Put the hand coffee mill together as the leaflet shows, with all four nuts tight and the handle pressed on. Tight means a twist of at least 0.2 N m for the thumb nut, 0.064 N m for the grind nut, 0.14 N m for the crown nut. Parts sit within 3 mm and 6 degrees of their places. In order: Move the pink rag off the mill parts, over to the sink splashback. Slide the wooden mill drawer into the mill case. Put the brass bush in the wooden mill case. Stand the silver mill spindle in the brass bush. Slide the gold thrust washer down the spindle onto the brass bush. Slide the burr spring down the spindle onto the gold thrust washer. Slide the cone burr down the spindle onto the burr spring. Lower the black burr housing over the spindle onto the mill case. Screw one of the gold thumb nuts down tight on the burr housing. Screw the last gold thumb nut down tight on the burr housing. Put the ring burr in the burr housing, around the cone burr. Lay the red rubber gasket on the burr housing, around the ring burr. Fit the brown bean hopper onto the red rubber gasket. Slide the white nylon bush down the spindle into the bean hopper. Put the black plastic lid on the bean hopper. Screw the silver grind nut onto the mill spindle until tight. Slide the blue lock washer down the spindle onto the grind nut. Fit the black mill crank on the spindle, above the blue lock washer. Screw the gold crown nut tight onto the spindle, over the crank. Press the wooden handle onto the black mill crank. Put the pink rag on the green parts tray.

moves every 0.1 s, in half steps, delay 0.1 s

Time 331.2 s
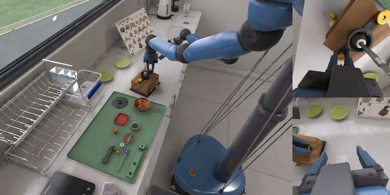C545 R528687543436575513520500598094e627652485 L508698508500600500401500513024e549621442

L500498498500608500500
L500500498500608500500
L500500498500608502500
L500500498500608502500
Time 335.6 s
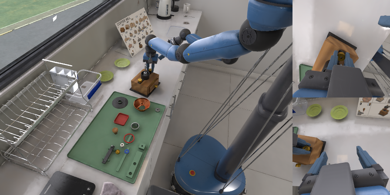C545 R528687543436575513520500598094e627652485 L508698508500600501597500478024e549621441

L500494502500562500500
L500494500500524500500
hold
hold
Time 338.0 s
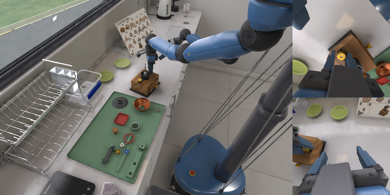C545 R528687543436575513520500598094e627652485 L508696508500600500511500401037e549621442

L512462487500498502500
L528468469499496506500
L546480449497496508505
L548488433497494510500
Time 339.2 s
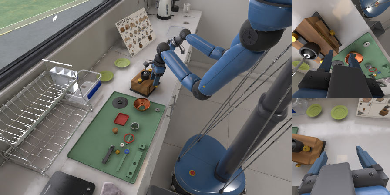C545 R528687543436575513520500598094e627652485 L512691467480598494525500403053e568649407

L467516409497492512503
L466516411497492510500
L464518413497492510500
L462520413497494510500
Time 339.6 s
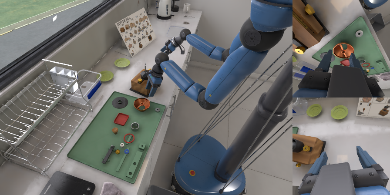C545 R528687543436575513520500598094e627652485 L503695445472595490531500405056e574653393

L462520415497494508503
L462518417495494505500
L460516417495494507500
L460516415497494508500
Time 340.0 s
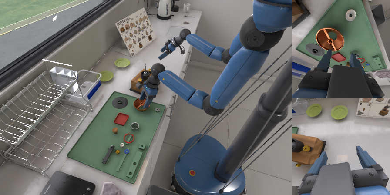C545 R528687543436575513520500598094e627652485 L496699428468594487535499406059e577654388

L458514414497494508503
L459516421497496506500
L463518427497496506500
L473522444
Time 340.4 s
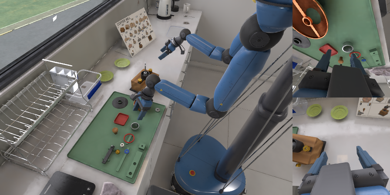C545 R528687543436575513520500598094e627652485 L487703410464592485538499408062e580655384

L486526464
L494522479
L497518488
L499510494
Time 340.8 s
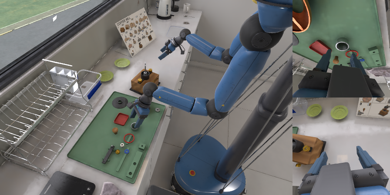C545 R528687543436575513520500598094e627652485 L484708403463592484539499408062e580655383

hold
hold
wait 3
L500502500
hold
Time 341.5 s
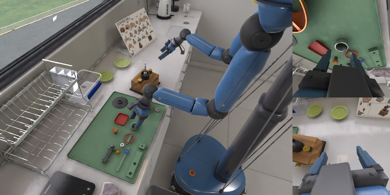C545 R528687543436575513520500598094e627652485 L484709402463592484539499408062e580655383

hold
L500504500
L500510502500498502503
L500516502
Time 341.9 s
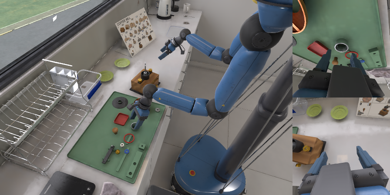C545 R528687543436575513520500598094e627652485 L484710402463592483540499408062e580655383

L500520500
L500520500
L500518502502500500493
L500516502
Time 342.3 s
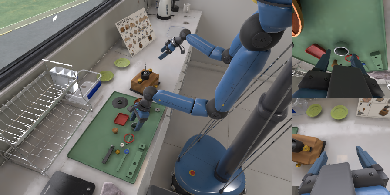C545 R528687543436575513520500598094e627652485 L484714402463591483540499408065e580655383

L498512500500500500492
L500508500
L502504500
hold
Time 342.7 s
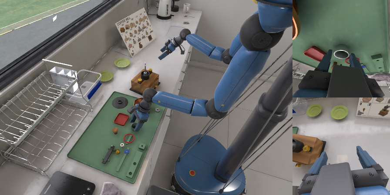C545 R528687543436575513520500598094e627652485 L484717403463591483540500408057e580655383

L500500500
L500500500500500500460
L500500500500500500460
L500500500500500500460
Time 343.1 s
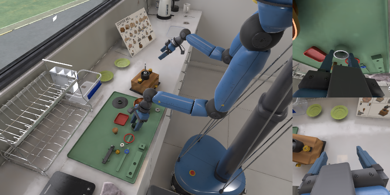C545 R528687543436575513520500598094e627652485 L484717403463591483540500408048e580655383

L500500500500500500490
L500500500500500500490
L500500500500500500490
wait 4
L500492500
L500486500
L500476502
L502470500
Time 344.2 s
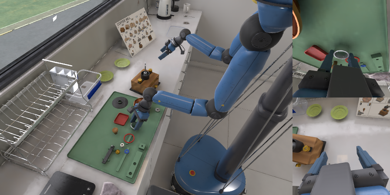C545 R528687543436575513520500598094e627652485 L484715403463591483540500408048e580655383

L500466500
L500466502
L499460512
L501454522500502500500
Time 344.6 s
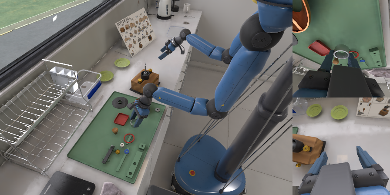C545 R528687543436575513520500598094e627652485 L484708403463591484540500408048e580655383

L503448543
L505444561500502500500
L505442571500504500500
L505442571
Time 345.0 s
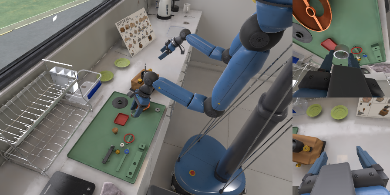C545 R528687543436575513520500598094e627652485 L484696414462591484539500408048e577654385

L504442569500502500500
L504440567502504500500
L506438567
L506440567500502500500
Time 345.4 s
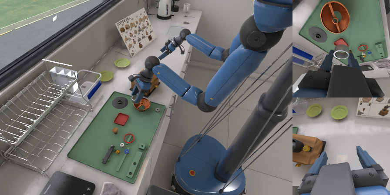C545 R528687543436575513520500598094e627652485 L485683429462591485536500407048e571653392

L506442569500502500500
L507446573500504500500
L507450577500504500500
L508454582500504500500
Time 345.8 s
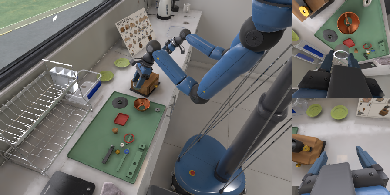C545 R528687543436575513520500598094e627652485 L487671445461591486534500406048e564650401

L512462584500506500500
L514470584500506500500
L516478585500506500500
L518482587502506500500
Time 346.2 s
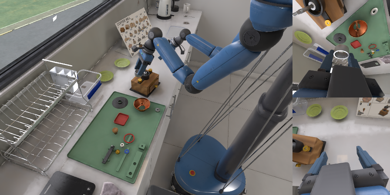C545 R528687543436575513520500598094e627652485 L489664463461591487531499405048e559644413

L517486589502506500500
L518488587500506500500
L519492573
L521494559502504500500
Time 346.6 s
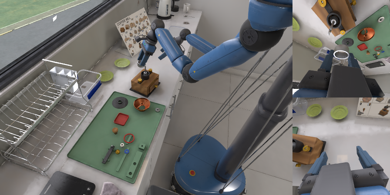C545 R528687543436575513520500598094e627652485 L493661482460591488527499404048e557638425

L522498547
L523500539
L521514529
L514528518
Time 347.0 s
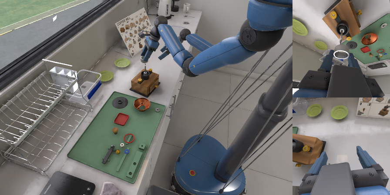C545 R528687543436575513520500598094e627652485 L497661492460591490525500403048e558634432

L505542509
L500546502
L498546498
L500544498
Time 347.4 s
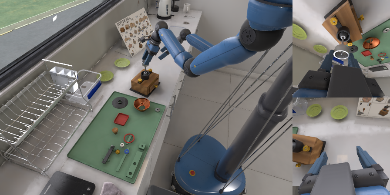C545 R528687543436575513520500598094e627652485 L498671494460591489525500403048e559634432

L502538498
L504532498
L502526500
L500520500
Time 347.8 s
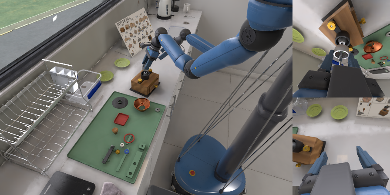C545 R528687543436575513520500598094e627652485 L499679494460591490525500403048e560636430

L500518500
L502516500
L502516500
L500516500
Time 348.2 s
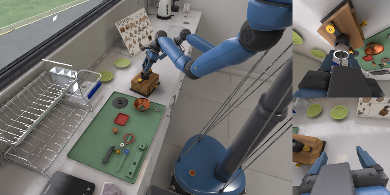C545 R528687543436575513520500598094e627652485 L499684494460591490525500403048e560636430

L500512500
L500506500
hold
L500500498
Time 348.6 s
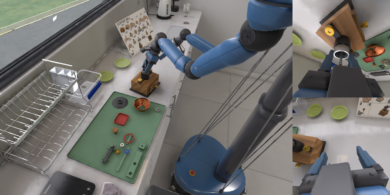C545 R528687543436575513520500598094e627652485 L499686494460591490525500403048e560636430

hold
hold
L500500500
L498502500
hold
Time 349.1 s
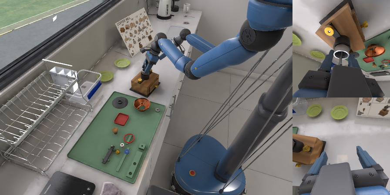C545 R528687543436575513520500598094e627652485 L499687494460591490525500403048e560636430

L498500500
hold
hold
hold
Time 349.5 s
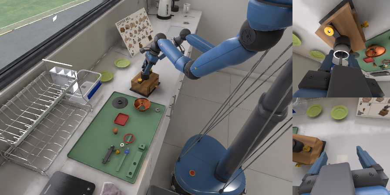C545 R528687543436575513520500598094e627652485 L498687494460591490525500403048e560636430

L502500500
hold
L502502500
L500502500
L500502500
hold
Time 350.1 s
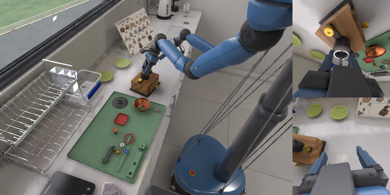C545 R528687543436575513520500598094e627652485 L498688494460591490525500403048e560636430

L500502498
L500502498
L500504498
L502502500
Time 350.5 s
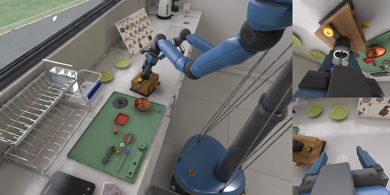C545 R528687543436575513520500598094e627652485 L498688494460591490525500403048e560636430

hold
hold
hold
L500500500
hold
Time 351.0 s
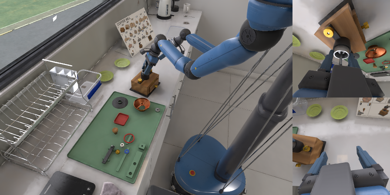C545 R528687543436575513520500598094e627652485 L498689494460591490525500403048e560636430

L500502500
L500504500
L500504500
L500504498
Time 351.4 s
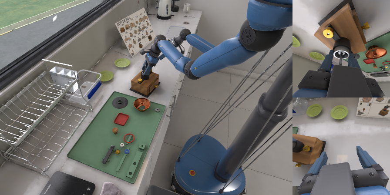C545 R528687543436575513520500598094e627652485 L498690494460591490525500403048e560636430

hold
L502502500
hold
L500500500
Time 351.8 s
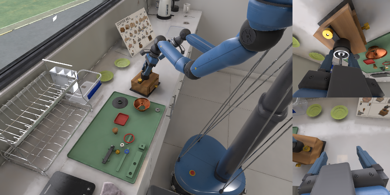C545 R528687543436575513520500598094e627652485 L498691494460591490525500403048e560636430

hold
hold
L500498498500500500514
L502498498500500500513
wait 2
L500498500
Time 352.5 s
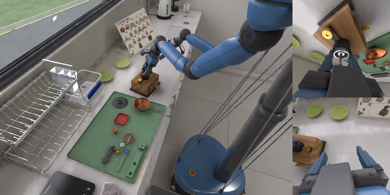C545 R528687543436575513520500598094e627652485 L498691494460591490525500403056e560636429

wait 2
L500500500
L500498500
L504490500
L510478501
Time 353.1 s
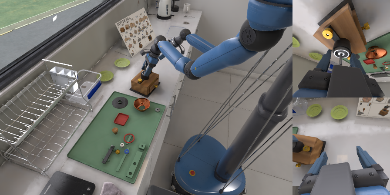C545 R528687543436575513520500598094e627652485 L498691494460591490525500403061e560636430

L516466504
L520454504
L522450505
L524452501
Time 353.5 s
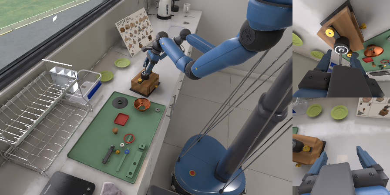C545 R528687543436575513520500598094e627652485 L501683495460591490525501403061e561637430

L524460485498498500500
L520472464498496500505
L511494441500494500500
L503516422500492502504
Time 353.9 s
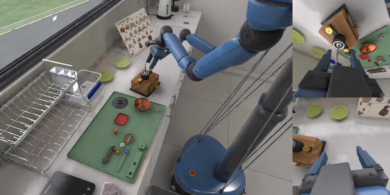C545 R528687543436575513520500598094e627652485 L506675492460591489527500404061e564639428

L499526411498492502500
L495526411498492502500
L491526412500492502500
L486528416500492500500
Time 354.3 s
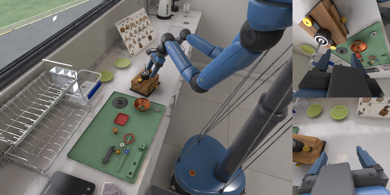C545 R528687543436575513520500598094e627652485 L506679473460591486532500405065e568647414

L482526415498492500500
L478524415498490502504
L474524416498490502500
L472524416498492500500
